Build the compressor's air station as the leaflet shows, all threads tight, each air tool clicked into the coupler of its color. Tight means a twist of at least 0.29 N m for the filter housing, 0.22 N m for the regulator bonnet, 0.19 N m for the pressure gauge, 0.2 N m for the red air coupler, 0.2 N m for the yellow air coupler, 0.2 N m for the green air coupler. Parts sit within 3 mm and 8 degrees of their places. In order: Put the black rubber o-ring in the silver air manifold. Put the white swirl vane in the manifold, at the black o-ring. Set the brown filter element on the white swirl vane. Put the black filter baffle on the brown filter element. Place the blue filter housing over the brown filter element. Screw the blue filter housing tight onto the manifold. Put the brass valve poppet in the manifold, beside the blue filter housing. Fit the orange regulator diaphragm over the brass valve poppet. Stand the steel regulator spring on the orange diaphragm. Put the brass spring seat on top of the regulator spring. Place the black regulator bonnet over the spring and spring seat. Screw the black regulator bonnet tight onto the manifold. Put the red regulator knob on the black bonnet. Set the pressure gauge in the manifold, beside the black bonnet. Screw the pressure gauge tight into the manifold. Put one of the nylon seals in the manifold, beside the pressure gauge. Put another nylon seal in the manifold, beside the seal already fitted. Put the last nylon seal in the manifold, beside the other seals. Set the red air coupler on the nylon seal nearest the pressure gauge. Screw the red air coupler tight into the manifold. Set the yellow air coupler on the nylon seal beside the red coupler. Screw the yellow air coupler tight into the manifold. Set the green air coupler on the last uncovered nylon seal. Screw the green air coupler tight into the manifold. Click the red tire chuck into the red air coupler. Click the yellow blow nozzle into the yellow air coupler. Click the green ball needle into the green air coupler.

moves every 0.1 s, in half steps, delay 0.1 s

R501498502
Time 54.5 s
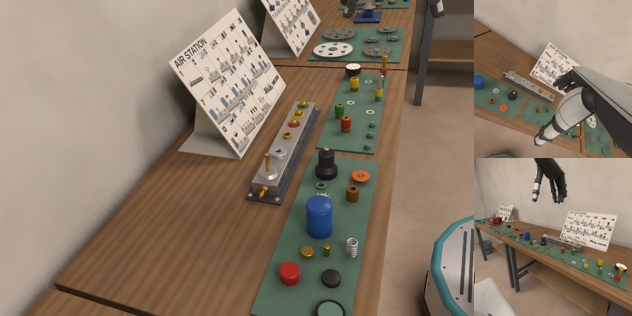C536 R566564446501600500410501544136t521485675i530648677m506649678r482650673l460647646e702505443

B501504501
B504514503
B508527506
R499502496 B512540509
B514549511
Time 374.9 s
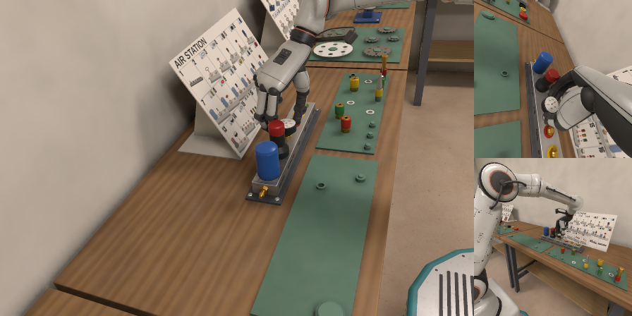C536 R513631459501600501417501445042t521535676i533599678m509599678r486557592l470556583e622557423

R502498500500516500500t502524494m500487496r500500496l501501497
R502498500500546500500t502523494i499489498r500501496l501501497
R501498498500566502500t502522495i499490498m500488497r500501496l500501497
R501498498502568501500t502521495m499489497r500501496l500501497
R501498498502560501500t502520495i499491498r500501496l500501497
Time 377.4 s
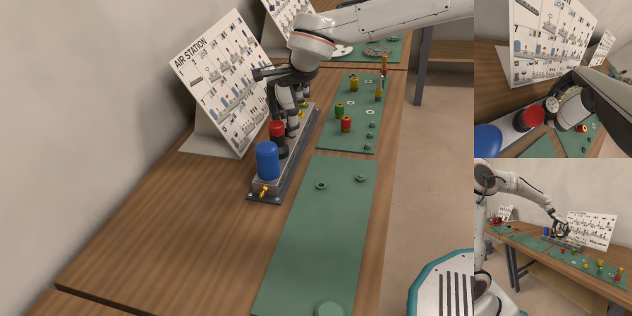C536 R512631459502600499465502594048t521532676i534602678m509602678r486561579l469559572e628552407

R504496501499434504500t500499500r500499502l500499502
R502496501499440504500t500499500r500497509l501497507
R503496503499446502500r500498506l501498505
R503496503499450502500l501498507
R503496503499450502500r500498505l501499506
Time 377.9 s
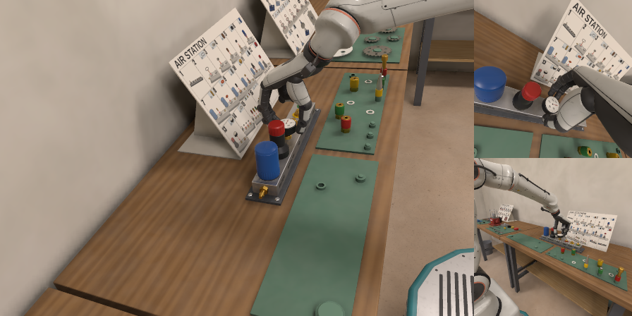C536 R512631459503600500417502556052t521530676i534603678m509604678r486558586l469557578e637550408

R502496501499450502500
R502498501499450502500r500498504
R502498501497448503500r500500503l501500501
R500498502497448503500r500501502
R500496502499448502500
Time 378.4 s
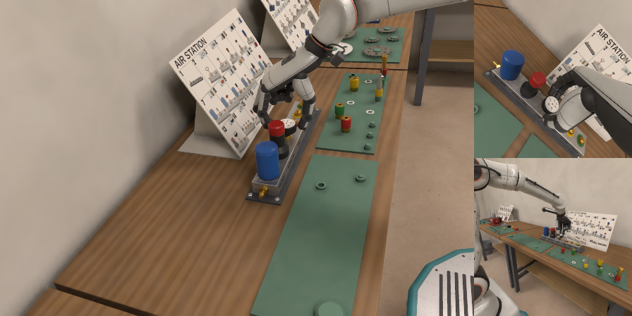C536 R512631459502600501401502511052t521530676i534603678m509604678r486556592l470556584e635550411

R502498501498442500500
R502498501498434500500
R500500502496432501500m500499500
R500498502496450499500t500504500i500496500m500495500
R500498502498476499500
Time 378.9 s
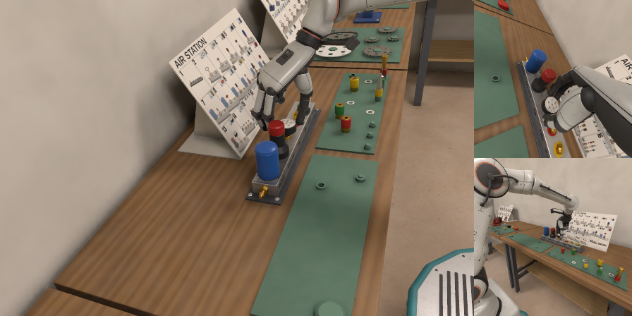C536 R513631459500600502411501455052t521530676i534603678m509604678r486557593l470556584e625555420

R502498500498492499500t500504500i500496500m500495500
Rt500503500i500496500m500496500
R502500500500520500500t501500500i500499500m500499499
R502500500500550500500t501511498i499495499m500494498r500501498l500500498
R504498499500566500500t502521495i498491498m499490496r500500496l500500496
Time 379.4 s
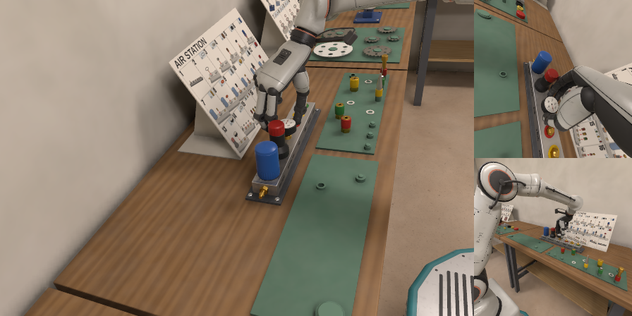C536 R512631459501600501413501450044t521533677i534599678m509599678r486557593l470556584e623556422

R503496497500566502500t502524494i498489497m499488496r500500496l501500496
R503496497502562501500r500500496l501501496
R501496498502554501500i499488498m500488497r500500496l501501496
R501496498502554501500t503521495i499489498r500501496
R501496498502552501500r499501496l500501497
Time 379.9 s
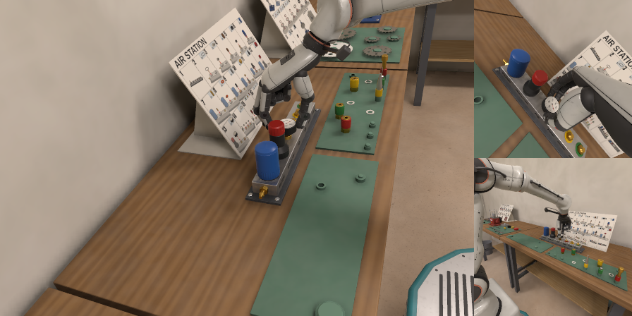C536 R512631459502600499400502506041t521536676i533598678m508598677r486557587l470557579e634551412

R501498498502550500500t502520496i499490498m500489497r499501496l500501497
R501498498502550500500t502519496i499491498m500490497r499501496l500501497
R501498498502550500500t502517496i499492498m500491497l500501497
R501498498502552500500t502515496i499493498r500502498l500501498
R501498498502554500500t502514497m500492497
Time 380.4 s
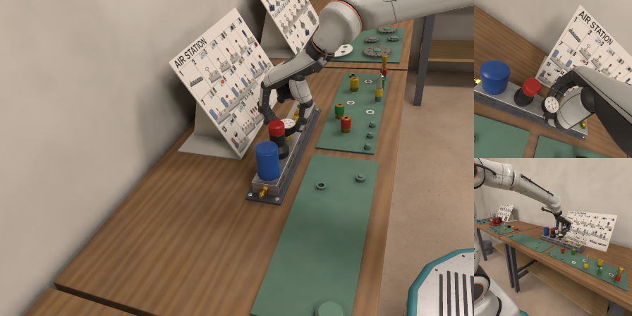C536 R512631459501600498414502552041t521535676i534598678m509598678r486558581l469558574e638550408

R501498498502556500500r500502499
R500498498501560498500t502515497r499502499
R500498498501574498500t502516496i499492498m500491497
R500498498501586498500t501514497i499493499m500492498
R500498498501562498500t500506499i499497499m500497499
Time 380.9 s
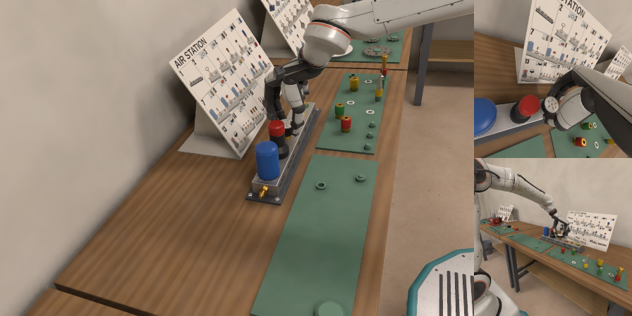C536 R512631459500600498457502590041t521535676i534598678m509598678r485561580l469559573e631551407

R500498498501530498500t500499500i500501500m500501500r501499500
R502498500501510498500m500501500
Rt501499500i500502500m500502500
R502498500500470500500t501498500i500502500m500502500
R502498500500430500500t501497500i500504500m500503500
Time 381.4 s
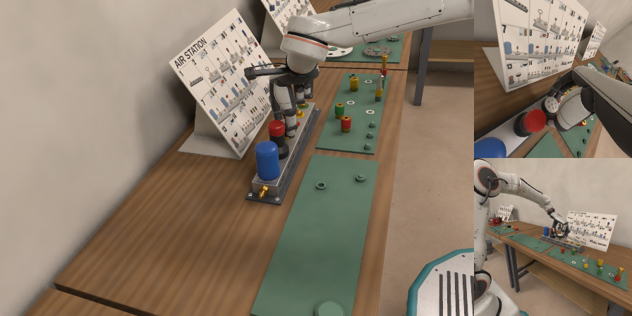C536 R512631459500600499486501599045t520533676i534600678m509600678r486560580l469559572e624553407

R504496501500420500500t500497500i500502500
R504496501499428502500
R502498501499436502500m500501500r500498506l501498505
R502496501499442502500r499498505l500498504
R503496503499446504500t500499500r499498510l501498508
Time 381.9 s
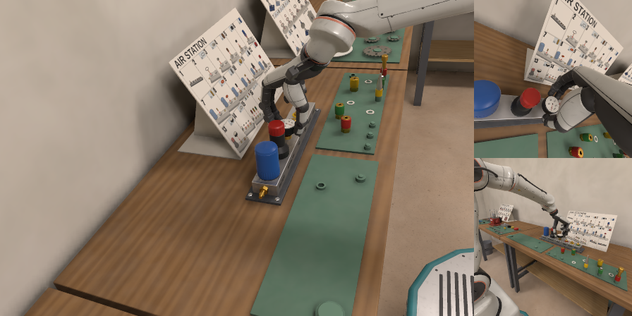C536 R512631459503600499430502571052t521530676i534603678m509603678r486559581l469558574e636550407

R503496503499450504500i500501500
R502498501499450502500r500500506l501499506
R502498501499450502500r500500503
R503498503499450502500r500500502
R502496501499450502500l500500501
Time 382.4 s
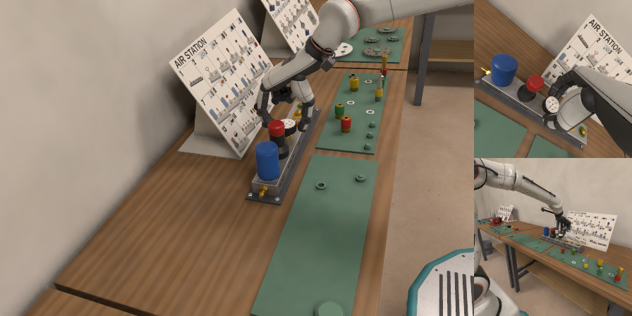C536 R512631459502600501404502529053t521529676i534604678m509604678r486557592l470556583e637550409

R500498502499448502500r500500501
R500498502497448503500
R500498502496442501500
R500498502498434500500
R502500501498432499500t500501500i500499500m500498499
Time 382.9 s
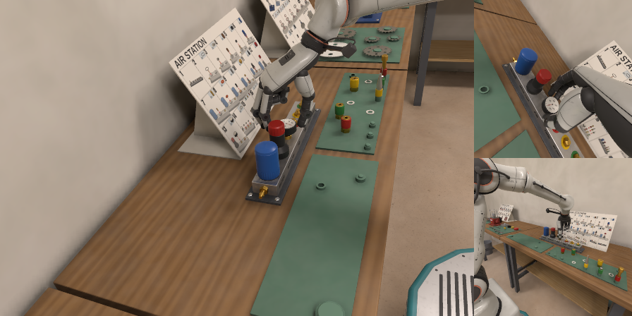C536 R512631459501600501402501479053t521529676i534604678m509604678r486557594l469556584e630552416

R502500501498454499500t500504500i500496500m500495499
R502498501498478499500m500495500
R502496500498492499500t500504500i500496500m500496500
R502498500498498500500t500503500i500496500m500501500
R504500499498522500500t500499500i500496500
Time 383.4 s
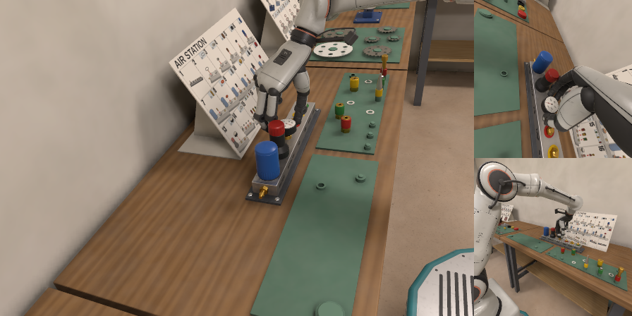C536 R512631459501600501416502446045t521533676i534600678m509599678r486557594l469556584e622556423

R504498499500552500500t501506499i499498499m500496499r500500499
R501498498502568500500t502517497i499493499m499490498r500500496l501501497
R502498500502566501500t503526493i498489497m499486496l501501496
R502498500502560501500t503526493i498488497r500500496
R502498500502554501500i498488497m500487496r500500496l501501497
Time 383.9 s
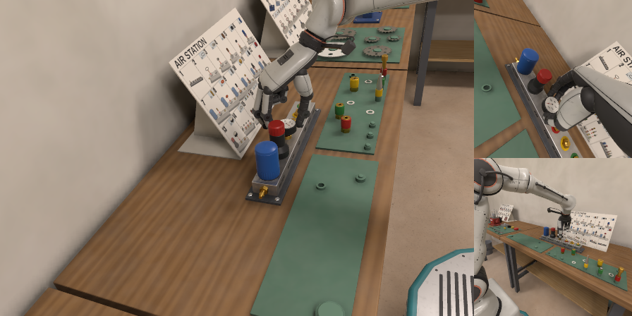C536 R512631459502600499401502486042t522535676i534598678m509598678r486557591l470556582e631552415

R502498500502554501500t501523494r500501496l501501497
R502498500502552501500i499489498r500501496l501501497
R501498498502552500500t501522495m500488497r500501496l500501497
R501498498502548500500t501521495r500501496l500501497
R502498500502548500500t501520496i499490498m500489497r500501496l500501497
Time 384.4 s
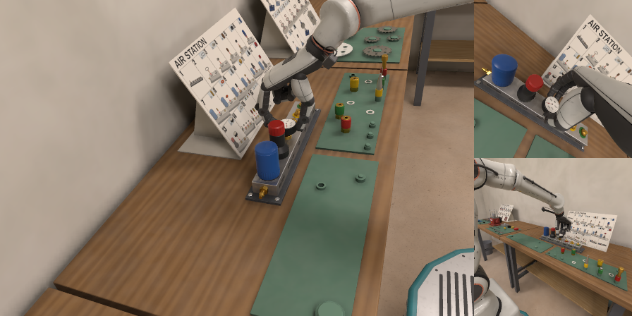C536 R512631459501600498407502536041t521536676i534598678m509599678r486558585l470558577e638550409

R502498500502552500500t501519496i499491498r500501497l500501497
R502498500502556500500t501517496m499490497r499501497
R501500498502558500500t501516496i498492498m499491497r499502498
R502498500503560497500t500515496i498493498l500500499
R502498500501572498500t500514497r500502499
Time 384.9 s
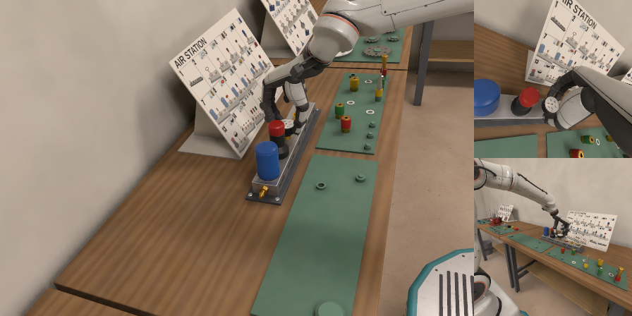C536 R512631459500600498436501577042t521536676i534598678m509599678r486559580l469560573e636550407

R500498500501584498500t500511498i499494499m500493498
R500498500501562498500t500504500i500498500m500497500r500499500
R502498500501526498500t500501500i500501500m500501500l500500501
R502500500500506498500t501500500i500502500m500501500
R502500500500502498500t500499500i500502500m500502500
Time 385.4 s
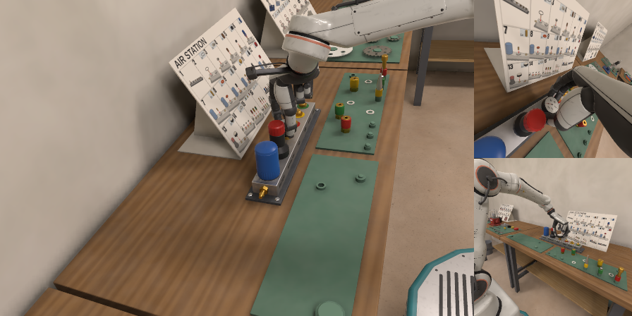C536 R512631459499600499485501599044t521534677i534599678m509599678r486560580l468559572e624553407

R502500500500502498500t500498500i500502500m500502500l501500500
Rt500497500i500503500m500504500
hold
Rt500497500m500501500r500499502l500499502
R502498501500496500500r500498508l501497507
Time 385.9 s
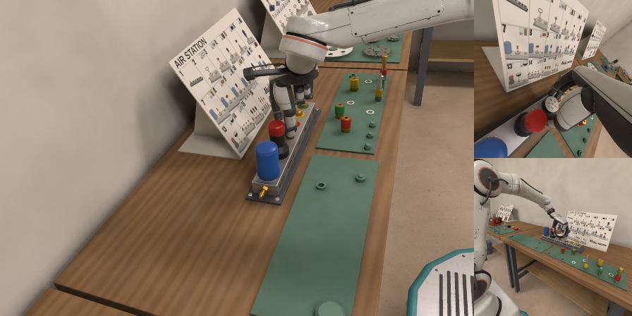C536 R512631459500600499487501599051t521531677i534603678m509604678r486560580l469559573e623553407

R502498501500464500500l501498504
R504498501500426500500l501498507
R504494501500418502500r500500503l501499506
R504496501499432504500r500500503
R504496501499440502500r500500503
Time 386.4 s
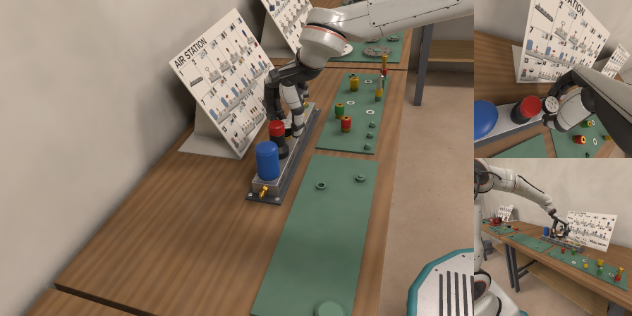C536 R512631459502600499447502585053t521529677i534604678m509603678r486557588l469556582e633551407

R502496501499442502500r500500503l501500501
R502496501499446504500r500500503
R502498501499450504500
R502496501499452502500
R503498503499452502500r500500501
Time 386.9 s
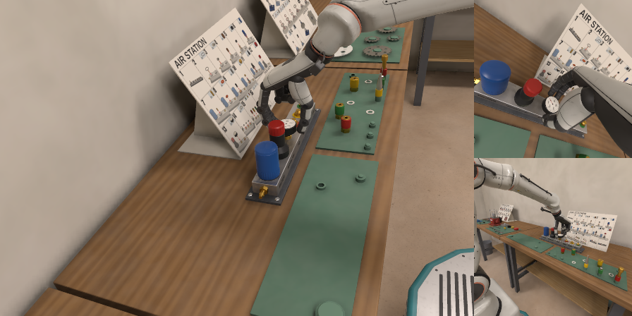C536 R512631458502600500411502545053t521529677i534604678m509603678r486557593l470556584e638550408

R503498503499450502500
R500498502498448500500
R500496502498446500500
R500498502497448503500
R502498501496442501500
